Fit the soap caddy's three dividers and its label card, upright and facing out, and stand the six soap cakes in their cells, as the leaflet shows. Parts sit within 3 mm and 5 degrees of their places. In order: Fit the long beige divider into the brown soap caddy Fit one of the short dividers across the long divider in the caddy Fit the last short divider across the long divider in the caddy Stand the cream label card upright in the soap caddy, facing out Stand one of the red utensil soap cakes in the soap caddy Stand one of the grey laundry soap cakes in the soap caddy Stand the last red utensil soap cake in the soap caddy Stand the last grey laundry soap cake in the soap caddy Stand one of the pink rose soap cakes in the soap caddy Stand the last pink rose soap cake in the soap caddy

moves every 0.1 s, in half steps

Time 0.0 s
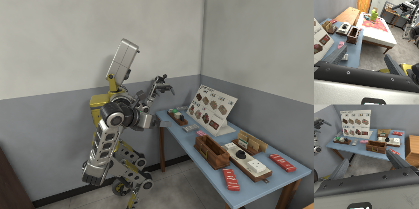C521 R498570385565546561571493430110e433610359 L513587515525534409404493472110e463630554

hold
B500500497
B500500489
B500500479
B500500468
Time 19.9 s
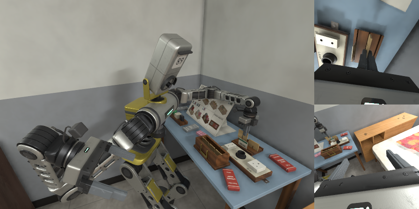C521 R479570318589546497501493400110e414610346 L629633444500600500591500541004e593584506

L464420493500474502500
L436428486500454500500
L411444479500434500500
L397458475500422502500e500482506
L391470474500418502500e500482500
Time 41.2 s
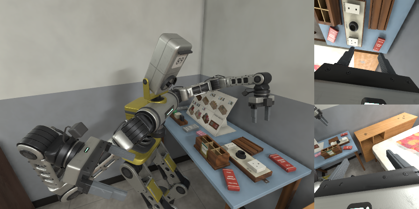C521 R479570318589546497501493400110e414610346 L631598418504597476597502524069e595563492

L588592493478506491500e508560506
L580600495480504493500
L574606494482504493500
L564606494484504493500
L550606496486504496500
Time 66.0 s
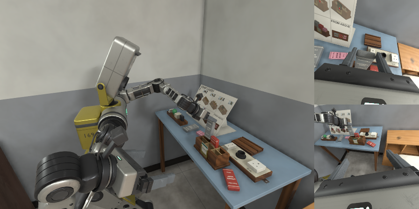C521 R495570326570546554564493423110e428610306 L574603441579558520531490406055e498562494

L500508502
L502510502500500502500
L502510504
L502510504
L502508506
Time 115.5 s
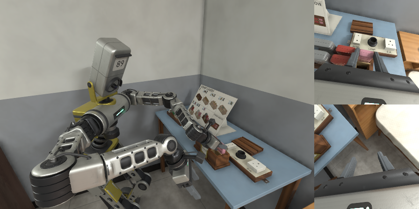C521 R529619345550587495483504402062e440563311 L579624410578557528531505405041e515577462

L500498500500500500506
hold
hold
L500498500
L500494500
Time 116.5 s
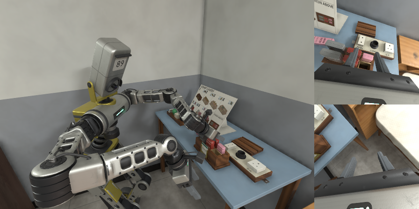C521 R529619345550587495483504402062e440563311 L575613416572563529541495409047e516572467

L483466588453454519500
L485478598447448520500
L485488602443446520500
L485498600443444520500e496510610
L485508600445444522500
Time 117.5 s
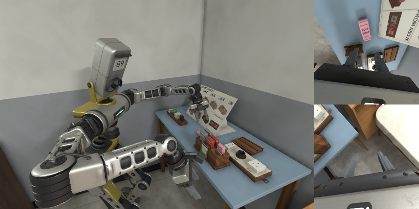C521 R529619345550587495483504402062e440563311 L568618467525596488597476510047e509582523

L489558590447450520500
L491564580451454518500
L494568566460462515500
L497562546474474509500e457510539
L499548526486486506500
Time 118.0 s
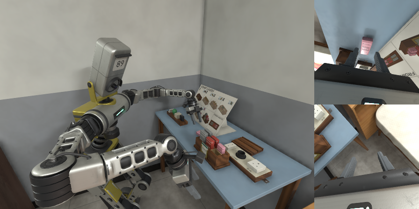C521 R529618345550587495483504402062e440563311 L566634484521590462588499547047e493589542

L500530510
hold
L500504500500500500500
hold
hold
hold
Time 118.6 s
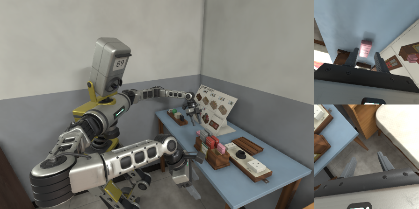C521 R529619345550587495483504402062e440563311 L566637485521590461588500548047e492590542

L500510498500500500515
L502524494
L504542490
L504552488
L504548490
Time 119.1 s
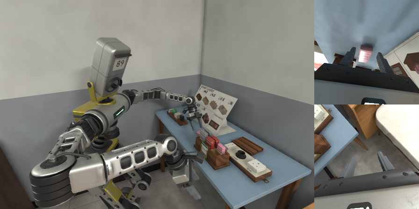C521 R529619345550587495483504402062e440563311 L567647483521590461588500548062e493592541

L504536492
L502526494
L502518496
hold
hold
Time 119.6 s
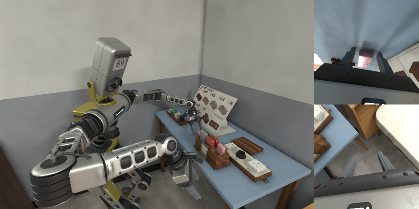C521 R529619345550587495483504402062e440563311 L567652482521590461588500548062e494595539

hold
L500500500500498500467
hold
hold
hold
L500496502
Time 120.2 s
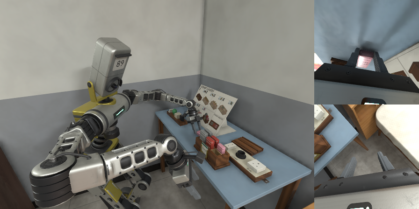C521 R529619345550587495483504402062e440563311 L567652482521590461587500549041e494595540

L500490502
L502470498502502498500
L504448496
L514424494508506496500
L526410489518514495500
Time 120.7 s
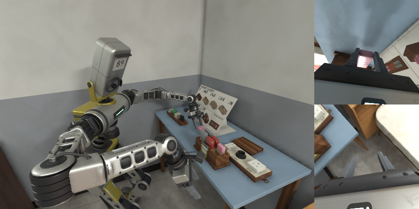C521 R529619345550587495483504402062e440563311 L569639481522591465589496545041e495592539

L541404479528522491500e552462454
L549404470538526487500
L549402462545530483500
L547402455551536482500
L544406447555538480500
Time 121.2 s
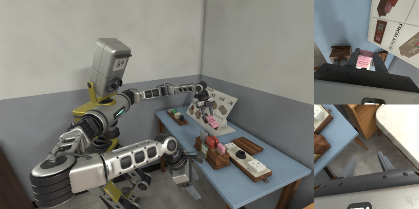C521 R529619345550587495483504402062e440563311 L582613472529596496595472512041e510580521

L538410437557540480500
L528418429559544478500
L521426421561544478500
L511438414563544478500e509452406
L499450406563546478500e503460412
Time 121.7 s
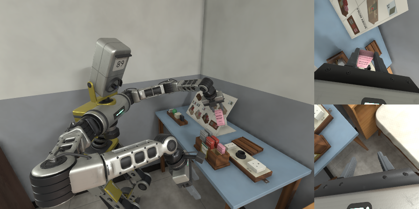C521 R529619345550587495483504402062e440563311 L587593451552580530582463456041e517566494

L487464400563546478500e499472416
L475478393561544478500e495482420
L467490393559542478500e490486424
L459502393555540480500
L453512394551536484500
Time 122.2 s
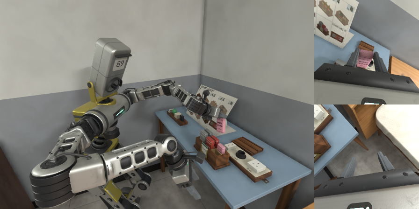C521 R529619345550587495483504402062e440563311 L579590423580546539550487414041e515561472

L447522398546534485500
L451536412538528487500
L462550435528522489500
L477560463518514493500
L492566490
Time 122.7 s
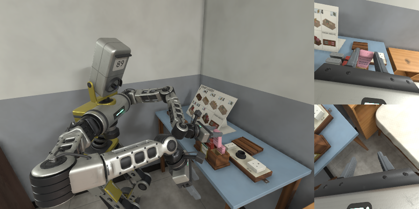C521 R529619345550587495483504402062e440563311 L569602405591527532531509405041e512566457

L500560504502502500500
L504542506
L502524504
hold
hold
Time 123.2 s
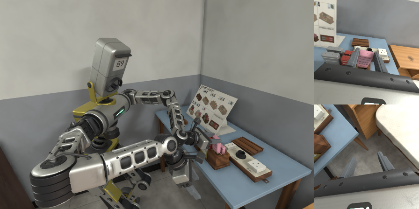C521 R529619345550587495483504402062e440563311 L569610406591527532530509405041e512572457

hold
L500502500
L502508500
L500510500498498502500
L498510496
L496508494500500500500
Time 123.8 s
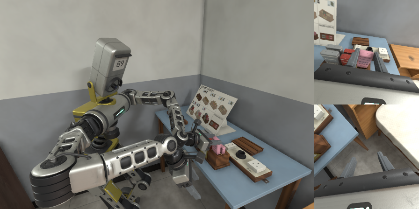C521 R529619345550587495483504402062e440563311 L569612406590528532531508405041e512573456

L498508496500500500500
L502508502498500502500
L506508506496500504500
L506508506496500504500
hold
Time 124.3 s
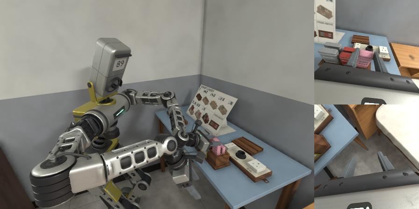C521 R529619345550587495483504402062e440563311 L570614406590531532531507405041e513574457

hold
hold
L504504502496500504500
L508512504494500510500
L512520508492498514500
L512528506491498516500e504504512
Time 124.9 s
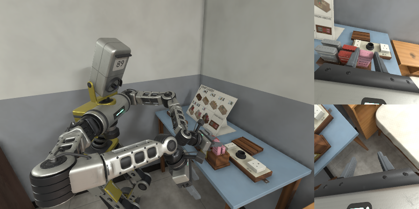C521 R529619345550587495483504402062e440563311 L572618407587540530531504405041e513575459

L508532506494500512500e504508508
L504532504496500506500e502512504
L502532502
L500528500500500502500
L498522500
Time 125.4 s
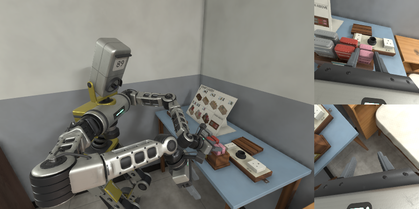C521 R529619345550587495483504402062e440563311 L573626408584545529531504405041e514578459

L500512500
L500504500
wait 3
L500502500
hold
hold
L500504500500500500515
L500504500500500500506
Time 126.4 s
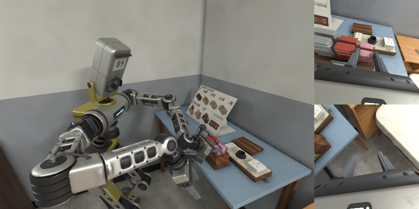C521 R529619345550587495483504402062e440563311 L573627408585544530531504405041e514580459

hold
hold
L500496502
L500490500
L498478498
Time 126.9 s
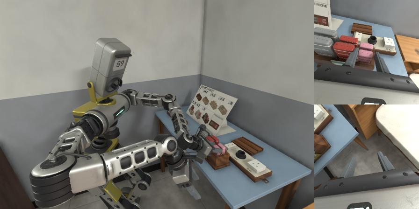C521 R529619345550587495483504402062e440563311 L573627408585545529531504405047e514579459

L490466498
L476454493
L458448485
L443444478
L431446476
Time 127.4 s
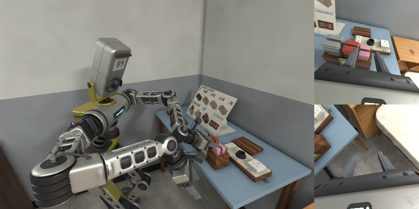C521 R529619345550587495483504402062e440563311 L564614405585544529531504405047e513572459

L435454478
L447466482e489470484
L466480489e488470486
L486492496e494486492
hold
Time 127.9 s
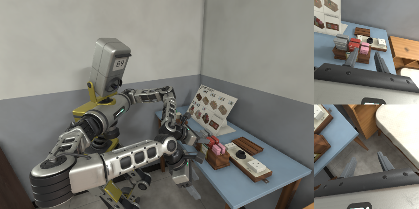C521 R529619345550587495483504402062e440563311 L552607401585544529531504405047e511566455

hold
L500500500
hold
hold
hold
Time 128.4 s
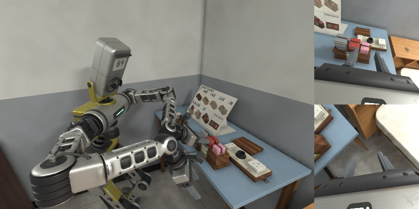C521 R529619345550587495483504402062e440563311 L552607401585544530531504405047e511566455

hold
hold
hold
hold
hold
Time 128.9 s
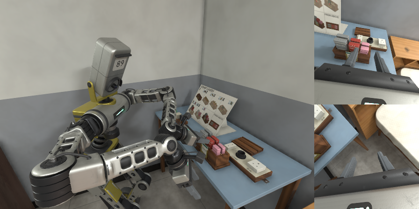C521 R529619345550587495483504402062e440563311 L552607401585544530531504405047e511566455

done
